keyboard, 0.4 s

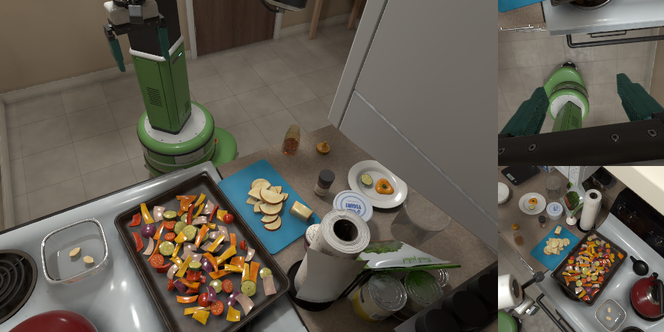R -220 438 644, 3 100 -8, -84 -2 -54, 94. Camera 1682, 4 79 61, 100 -5 0

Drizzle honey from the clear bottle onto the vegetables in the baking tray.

> d15 f9 w2 k1 q1 l2 x20
